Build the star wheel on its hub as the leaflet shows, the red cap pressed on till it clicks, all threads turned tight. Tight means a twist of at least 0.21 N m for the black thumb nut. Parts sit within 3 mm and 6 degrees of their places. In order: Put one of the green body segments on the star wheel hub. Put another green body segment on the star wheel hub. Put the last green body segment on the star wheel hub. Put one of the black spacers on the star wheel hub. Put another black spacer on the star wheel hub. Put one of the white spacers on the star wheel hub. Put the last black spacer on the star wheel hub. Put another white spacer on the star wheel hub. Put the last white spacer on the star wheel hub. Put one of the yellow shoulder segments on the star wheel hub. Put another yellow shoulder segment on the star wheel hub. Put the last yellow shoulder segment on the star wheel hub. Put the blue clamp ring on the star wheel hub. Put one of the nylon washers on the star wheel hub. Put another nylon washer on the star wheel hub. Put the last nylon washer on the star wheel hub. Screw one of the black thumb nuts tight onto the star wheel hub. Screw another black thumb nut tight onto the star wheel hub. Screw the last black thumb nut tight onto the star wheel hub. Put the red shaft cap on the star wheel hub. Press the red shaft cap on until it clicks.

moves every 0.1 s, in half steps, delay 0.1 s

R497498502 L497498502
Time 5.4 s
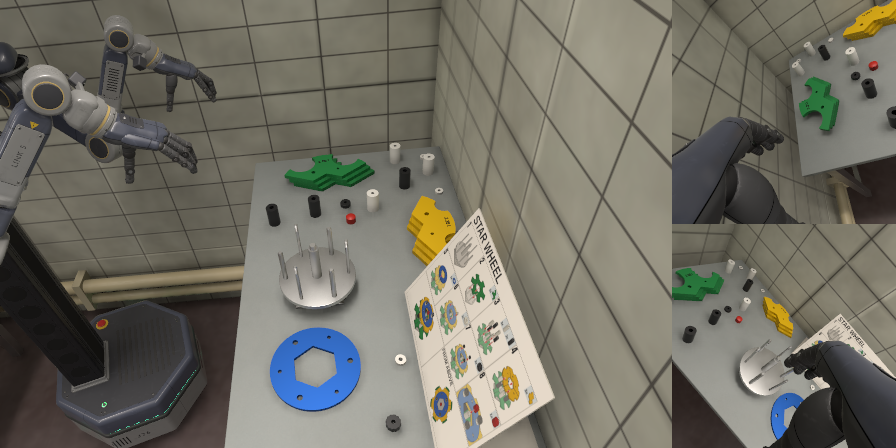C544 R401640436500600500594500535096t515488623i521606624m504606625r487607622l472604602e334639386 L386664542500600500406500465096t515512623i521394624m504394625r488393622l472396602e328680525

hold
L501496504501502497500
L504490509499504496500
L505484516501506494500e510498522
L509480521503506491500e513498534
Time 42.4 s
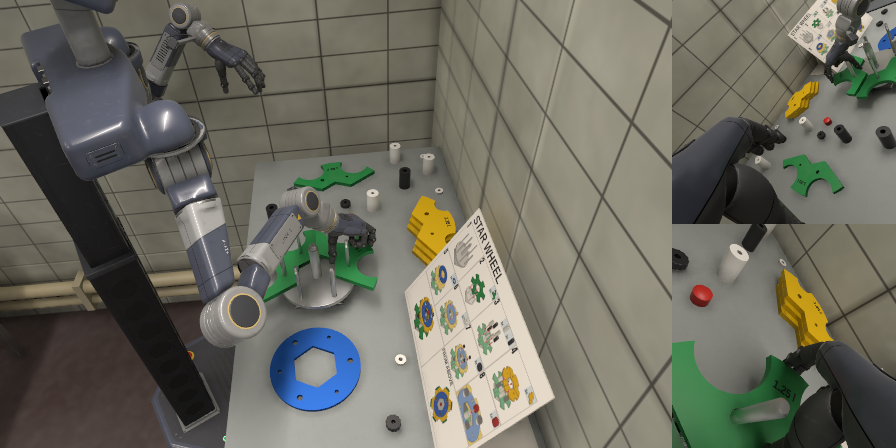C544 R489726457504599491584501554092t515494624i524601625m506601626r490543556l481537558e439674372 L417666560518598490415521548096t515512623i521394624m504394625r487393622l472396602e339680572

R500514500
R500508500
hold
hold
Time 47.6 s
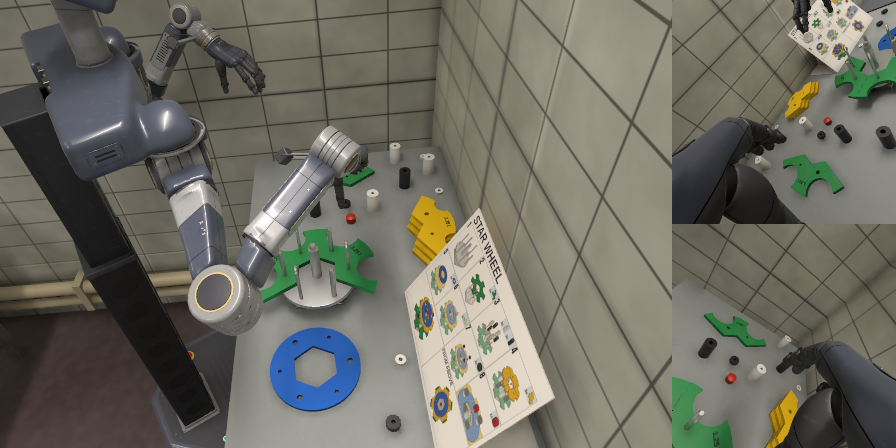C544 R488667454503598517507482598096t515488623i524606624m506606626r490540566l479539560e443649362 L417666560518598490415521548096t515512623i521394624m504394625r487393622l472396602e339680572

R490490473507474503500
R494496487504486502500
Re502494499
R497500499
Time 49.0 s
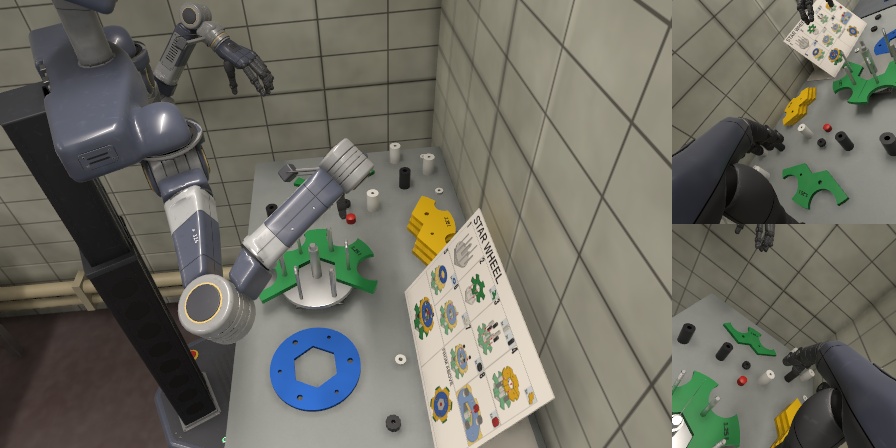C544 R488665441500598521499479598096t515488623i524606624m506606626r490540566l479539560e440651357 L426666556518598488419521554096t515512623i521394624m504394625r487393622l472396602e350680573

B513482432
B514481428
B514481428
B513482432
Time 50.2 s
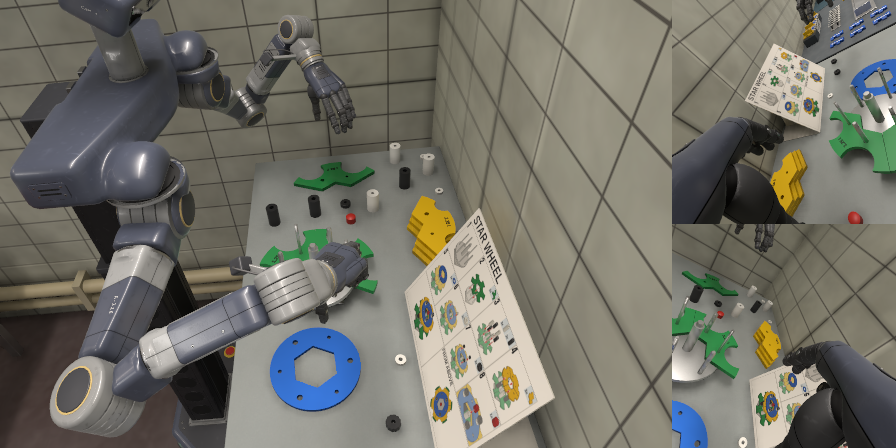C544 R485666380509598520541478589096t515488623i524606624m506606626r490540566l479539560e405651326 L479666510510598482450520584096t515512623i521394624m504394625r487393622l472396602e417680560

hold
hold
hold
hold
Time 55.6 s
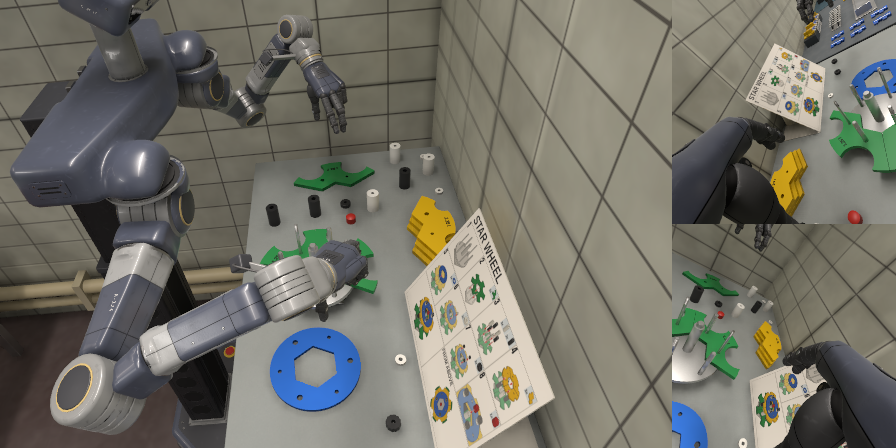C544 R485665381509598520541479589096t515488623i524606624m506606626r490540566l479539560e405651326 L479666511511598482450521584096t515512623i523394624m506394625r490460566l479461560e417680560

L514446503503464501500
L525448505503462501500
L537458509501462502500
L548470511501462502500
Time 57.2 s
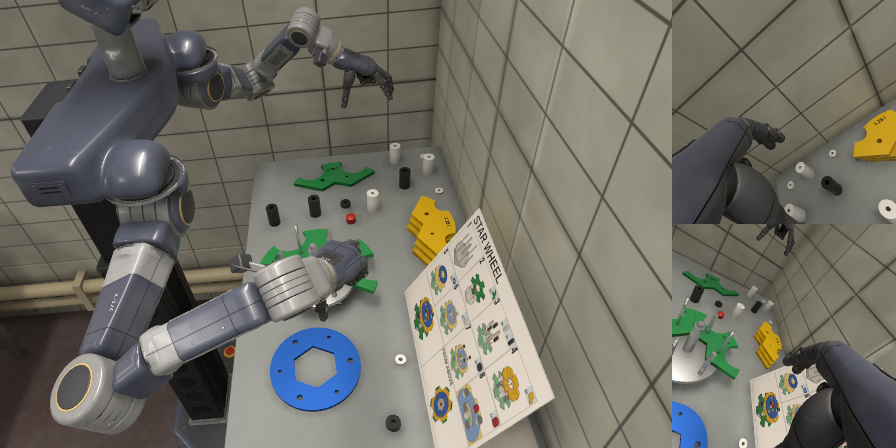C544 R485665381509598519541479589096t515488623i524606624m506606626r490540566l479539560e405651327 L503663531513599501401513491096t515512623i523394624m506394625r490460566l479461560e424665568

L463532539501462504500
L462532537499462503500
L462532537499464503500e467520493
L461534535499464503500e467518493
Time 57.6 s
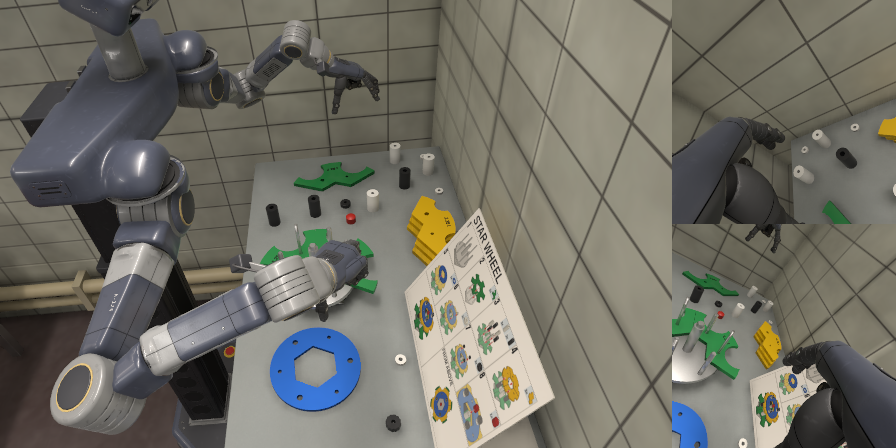C544 R485665381509598520541479589096t515488623i524606624m506606626r490540566l479539560e405651326 L495671540510599504408510463096t515512623i523394624m506394625r490460566l479461560e417671567

L463538534499462503500
L464540533499462503500
L468544531498464504500
L469546530498464504500
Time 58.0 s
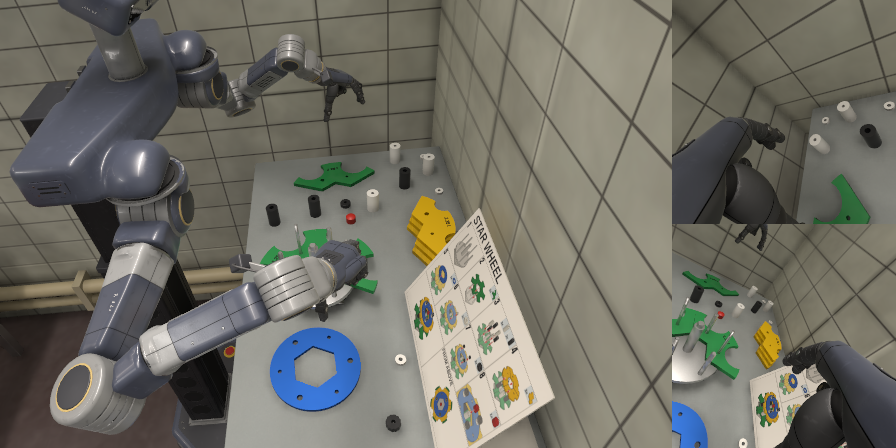C544 R485665381509598520541479589096t515488623i524606624m506606626r490540566l479539560e405651327 L488679547507600505421509439096t515512623i523394624m506394625r490460566l479461560e410676564

L472550526498464501500
L473552525498462501500e479524478
L477554523499462503500
L479556519499464503500
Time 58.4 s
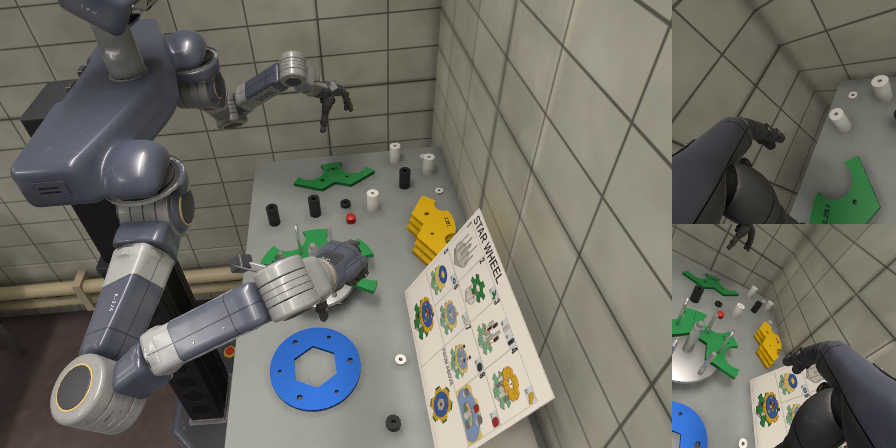C544 R485666381509598519541479589096t515488623i524606624m506606626r490540566l479539560e406651326 L482690553504600505442506419096t515512623i523394624m506394625r490460566l479461560e404682559

L481558515497464502500
L485558514497462502500
L489558512498462501500e500522474
L491560508498464501500e502520474
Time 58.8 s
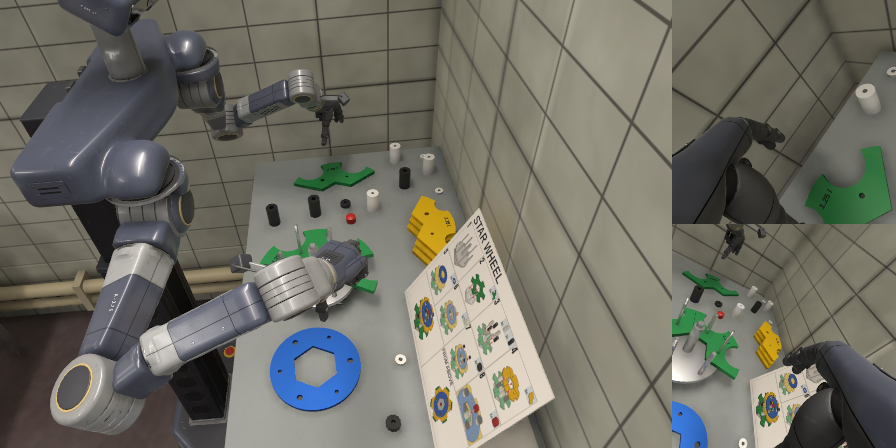C544 R485665381509598519541479589096t515488623i524606624m506606626r490540566l479539560e406651326 L478703557501600504467504406096t515512623i523394624m506394625r490460566l479461560e402688552

L492562505497464499500e506522472
L495562503497462499500
L497562502497462499500
L498560501497466499500
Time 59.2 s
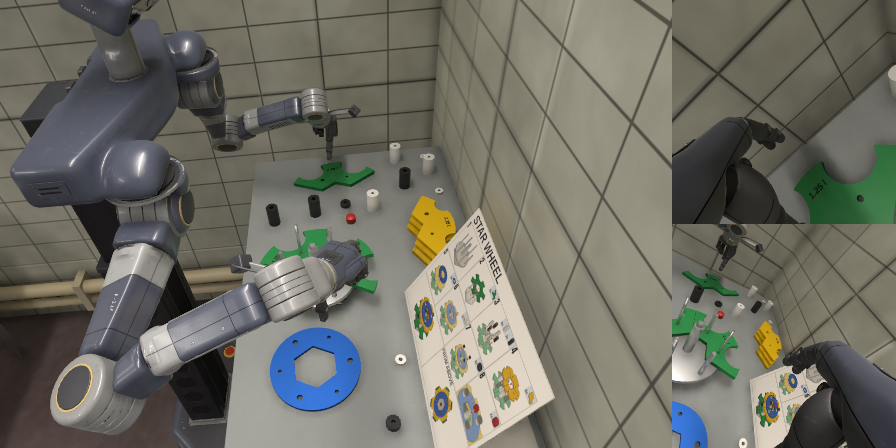C544 R485666381509598519541479589096t515488623i524606624m506606626r490540566l479539560e406651326 L476717558500600502495502400096t515512623i523394624m506394625r490460566l479461560e403693546

L498554501498474501500
L498542501498484501500
L498524501
hold
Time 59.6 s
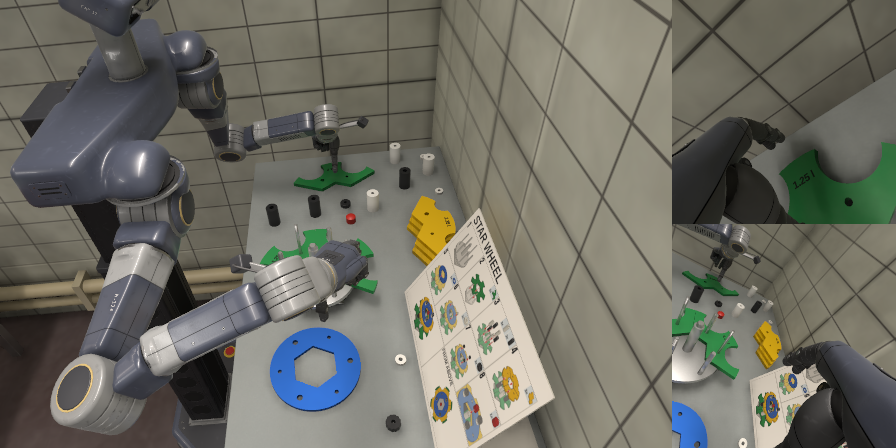C544 R485666381509598519541479589096t515488623i524606624m506606626r490540566l479539560e406651326 L476729558499600500515500401096t515512623i523394624m506394625r490460566l479461560e405697540

hold
hold
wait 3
L499500503500498500500
hold
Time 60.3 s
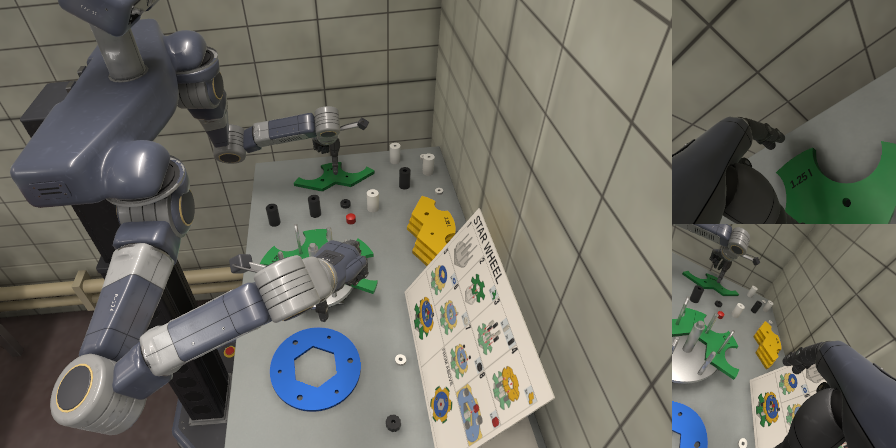C544 R485666381509598520541479589096t515488623i524606624m506606626r490540566l479539560e406651326 L476729558499600500515500401096t515512623i523394624m506394625r490460566l479461560e405697540

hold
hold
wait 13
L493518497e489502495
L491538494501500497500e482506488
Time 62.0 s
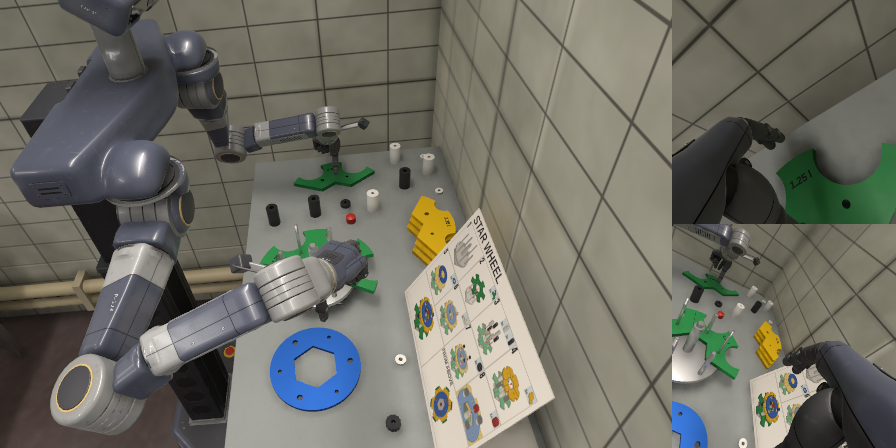C544 R485665381509598520541479589096t515488623i524606624m506606626r490540566l479539560e406651326 L477730558499600500516500401096t515512623i523394624m506394625r490460566l479461560e405697540

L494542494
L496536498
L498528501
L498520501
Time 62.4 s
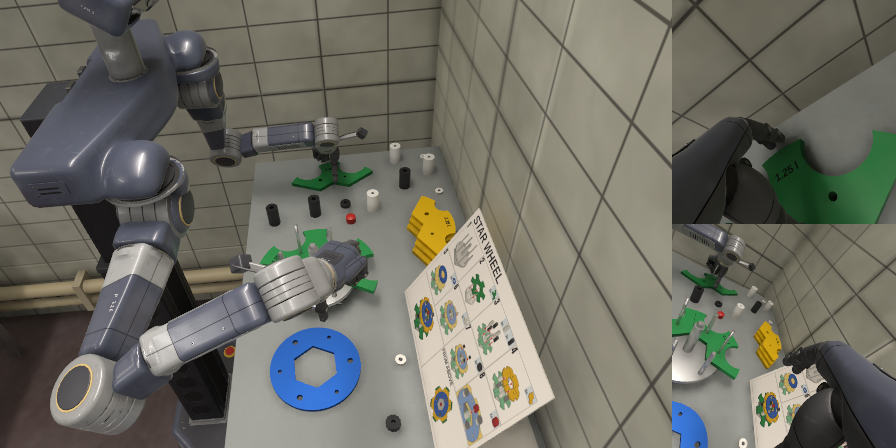C544 R485665381509598520541479589096t515488623i524606624m506606626r490540566l479539560e406651326 L476738557500600500516500401096t515512623i523394624m506394625r490460566l479461560e402699537

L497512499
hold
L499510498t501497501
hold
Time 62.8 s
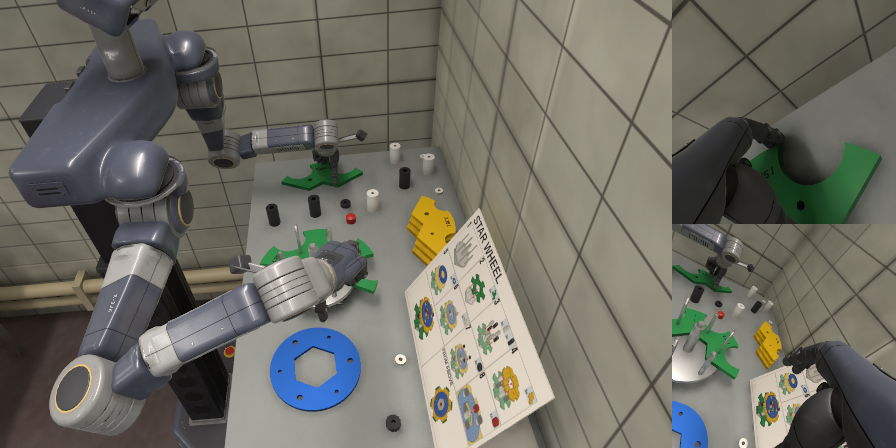C544 R485666381509598520541479589096t515488623i524606624m506606626r490540566l479539560e406651326 L475739558501600500516500401096t515515622i523394624m506393625r490460566l479461560e402699536

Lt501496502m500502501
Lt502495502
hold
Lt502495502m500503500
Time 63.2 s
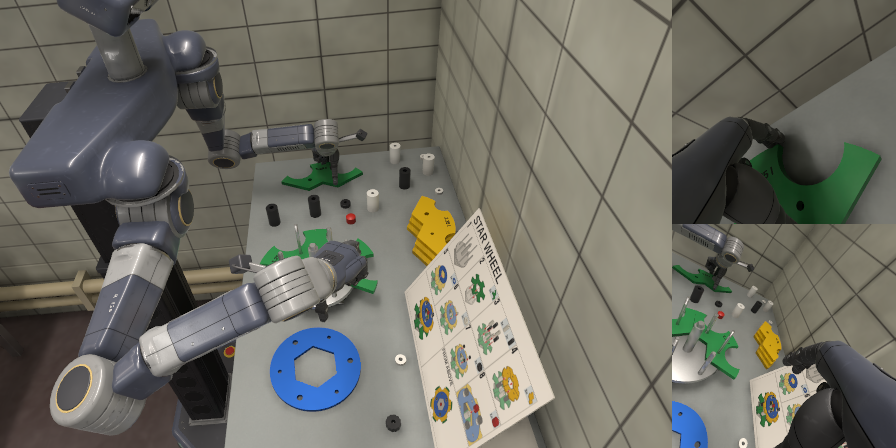C544 R485666381509598520541479589096t515488623i524606624m506606626r490540566l479539560e406651326 L476739558501600499516499401096t514514622i523394624m506392625r490460566l479461560e402699536

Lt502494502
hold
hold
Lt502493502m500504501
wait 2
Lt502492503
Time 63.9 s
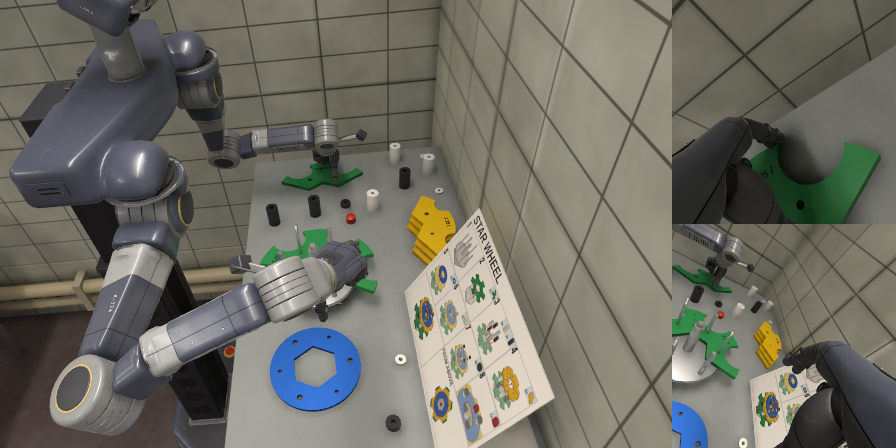C544 R485666381509598520541479589096t515488623i524606624m506606626r490540566l479539560e406651326 L476739558501600499516499401096t515514622i523394624m506392625r490460566l479461560e402699536

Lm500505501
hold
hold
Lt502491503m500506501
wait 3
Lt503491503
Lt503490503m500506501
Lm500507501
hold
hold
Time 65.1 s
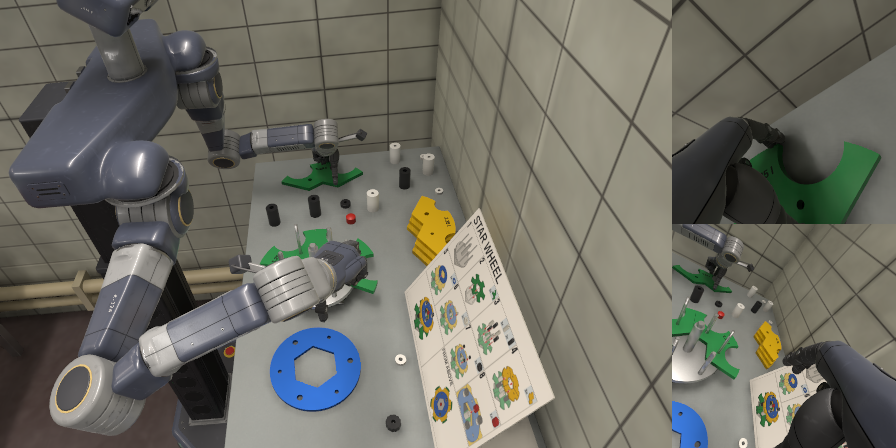C544 R485665381509598520541479589096t515488623i524606624m506606626r490540566l479539560e406651326 L476739558501600499516499401096t515513623i523394624m507393625r490460566l479461560e402699536

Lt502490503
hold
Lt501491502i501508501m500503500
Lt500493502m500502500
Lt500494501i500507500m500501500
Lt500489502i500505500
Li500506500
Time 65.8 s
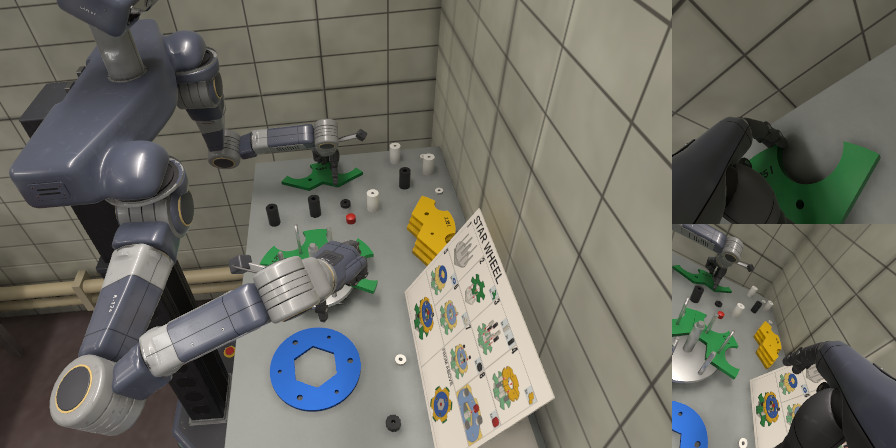C544 R485666381509598520541479589096t515488623i524606624m506606626r490540566l479539560e406651326 L476739558501600499516499401096t514513622i524404625m507391625r490460566l479461560e402699536

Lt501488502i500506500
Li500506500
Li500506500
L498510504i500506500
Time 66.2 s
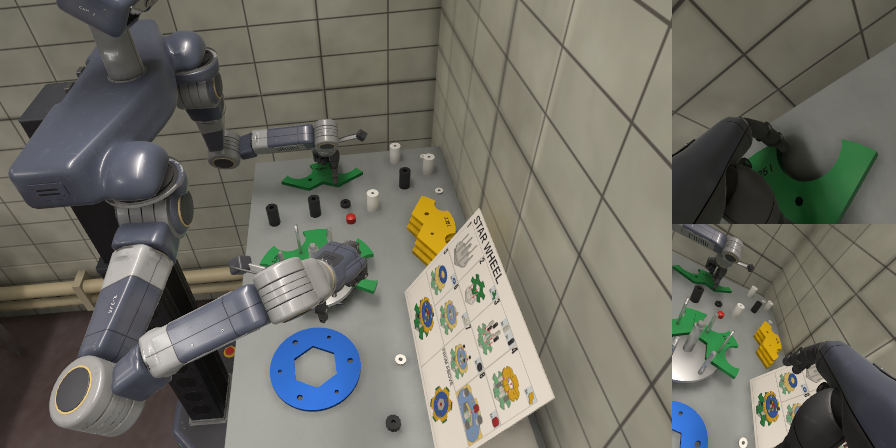C544 R485666380509598520541478589096t515488623i524606624m506606626r490540566l479539560e406651326 L476739557501600498516498401095t515509623i524411625m507389624r490460566l479461560e402699536

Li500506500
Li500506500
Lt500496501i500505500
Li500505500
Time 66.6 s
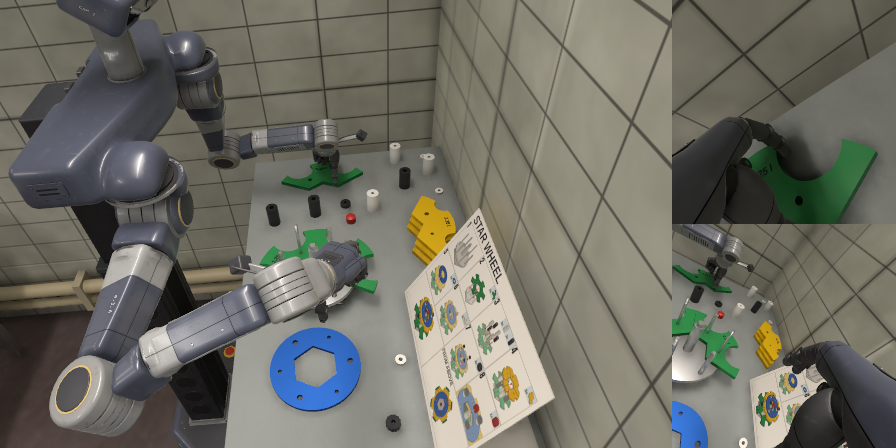C544 R485666380509598520541478589096t515488623i524606624m506606626r490540566l479539560e406651326 L476739557501600498515498401091t515509623i524419625m507389624r490460566l479461560e402699536

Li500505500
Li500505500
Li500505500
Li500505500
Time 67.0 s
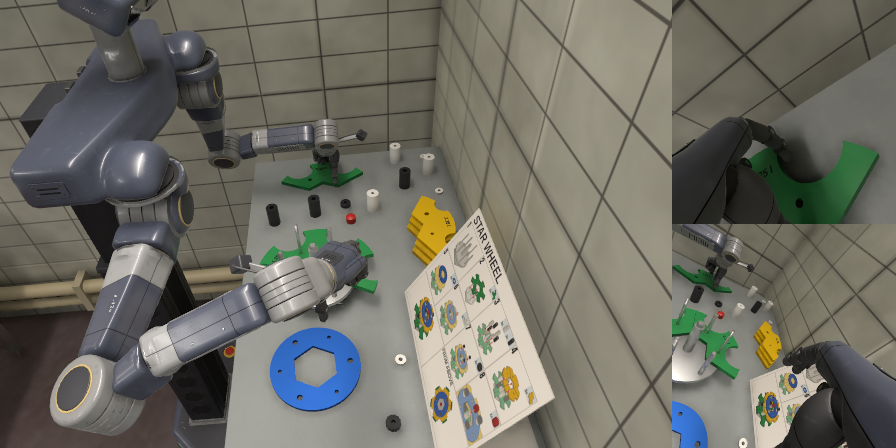C544 R485665381509598520541479589096t515488623i524606624m506606626r490540566l479539560e406651326 L476739557501600499516498401090t514512622i524425625m507390624r490460566l479461560e402699536

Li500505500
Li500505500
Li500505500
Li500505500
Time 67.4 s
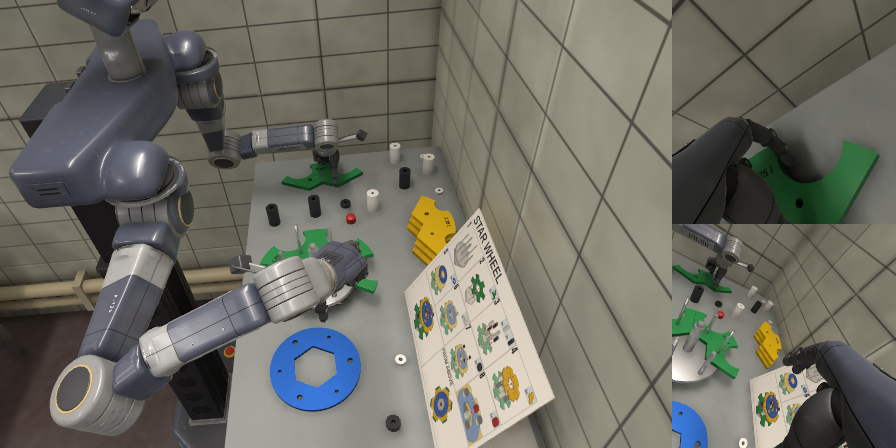C544 R485666381509598520541479589096t515488623i524606624m506606626r490540566l479539560e406651326 L476739557501600499516498401087t514512622i524431625m507390624r490460566l479461560e402699536

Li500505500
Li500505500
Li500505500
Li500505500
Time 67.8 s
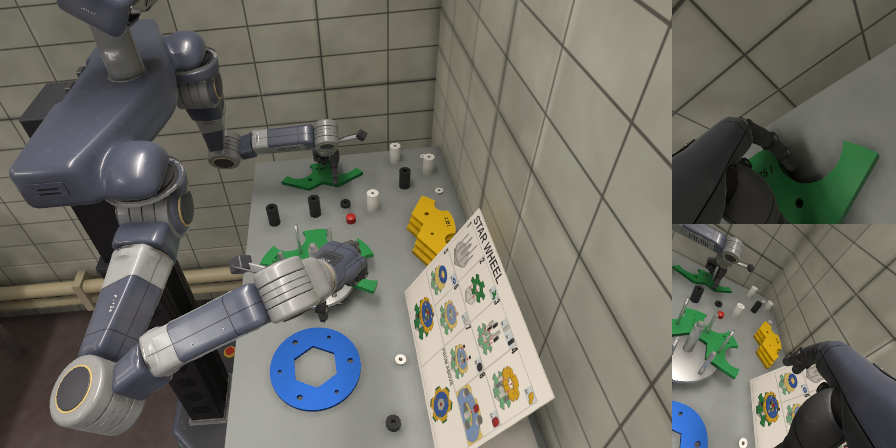C544 R485666381509598520541479589096t515488623i524606624m506606626r490540566l479539560e406651326 L476739557501600499516499401083t514512622i524437625m507390624r490460566l479461560e402699536

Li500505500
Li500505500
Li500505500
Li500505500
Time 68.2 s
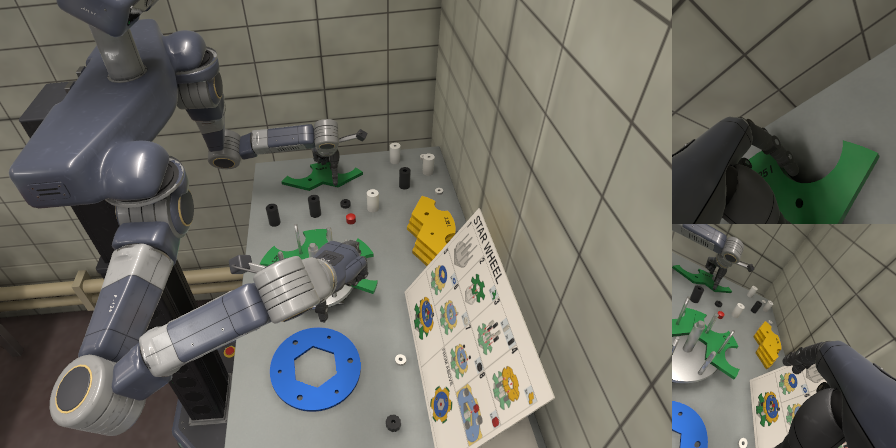C544 R485666381509598520541479589096t515488623i524606624m506606626r490540566l479539560e406651326 L476739557501600499516499401080t514512622i524444625m507390624r490460566l479461560e402699536

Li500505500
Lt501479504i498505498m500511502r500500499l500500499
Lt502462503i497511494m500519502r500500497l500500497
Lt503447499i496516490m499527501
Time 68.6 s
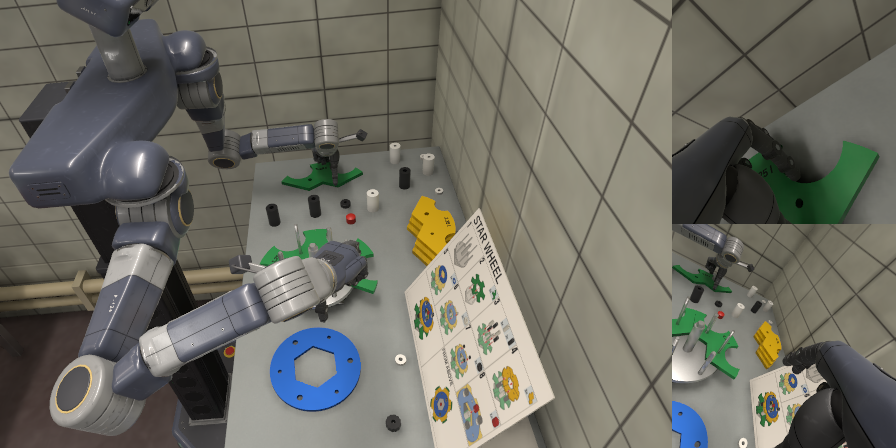C544 R485666381509598520541479589096t515488623i524606624m506606626r490540566l479539560e406651326 L476739557501600499516499401076t514511623i523449625m506391625r490460565l479461559e402699536

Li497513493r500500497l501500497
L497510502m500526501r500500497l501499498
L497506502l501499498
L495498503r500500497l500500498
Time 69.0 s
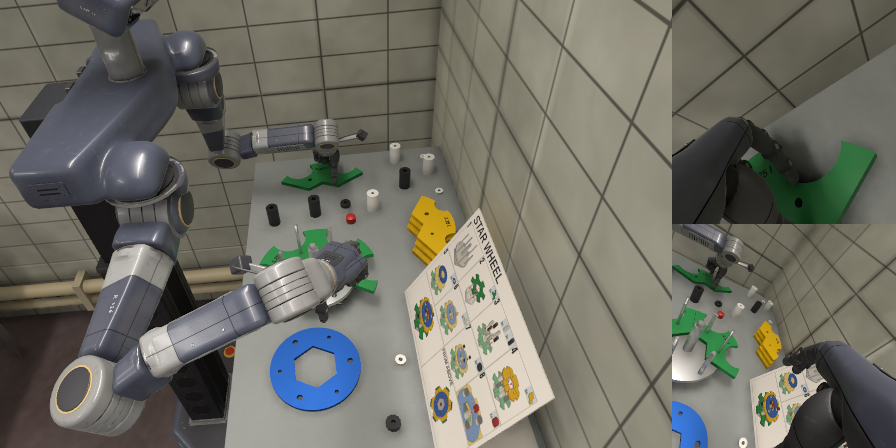C544 R485666380509598520541478589096t515488623i524606624m506606626r490540566l479539560e406651326 L476739557501600499515499401070t512507624i522452623m506392625r490460561l479460556e402699536

L495484503t506453498i498512493l500500498
L497466502500506500500r500499497l500500498
L499444498500520500500e494486523
L496434493500530500500t504473486i499507498m500524494r500499498l500499498e486482530
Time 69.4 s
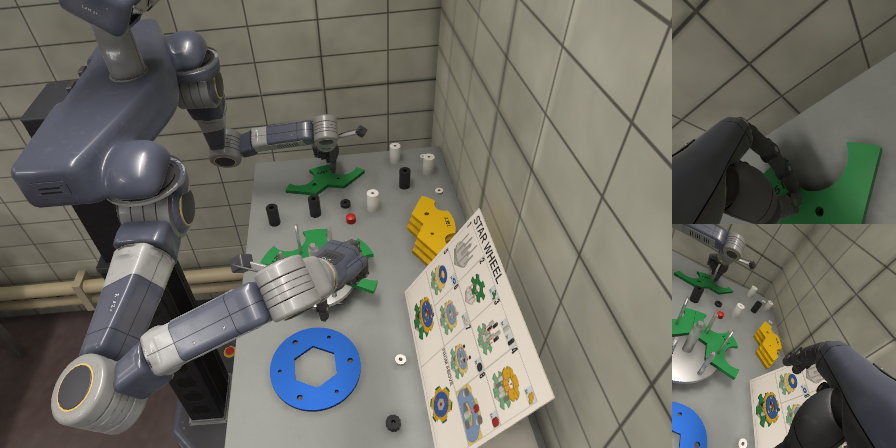C544 R486665381509598519541479589096t515488623i524606624m506606626r490540566l479539560e406651326 L476734557500600500511499401015t515468624i520460618m506415626r490459558l479460553e402699537

L497434488502534499500t500506500i504486507m500503499r500500505l500501505e485482529
L496458491500524500500t501501501i504491506m500504500r500501509l500501507
L498486497m500501502
Lt501498501i501499501m500504501
